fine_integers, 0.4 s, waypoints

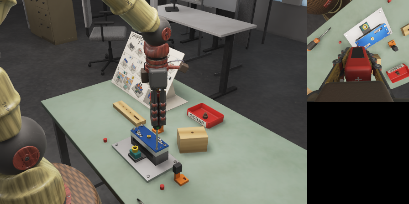R 460 -10 220, 1 -1 -100, 62 78 0, 41. Camera -100 -562 735, 60 61 -51, 71 -70 0
45990,-970,21970,10317,29496,-48,4137

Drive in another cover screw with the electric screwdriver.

45909,-940,21186,10310,29467,-8,3125
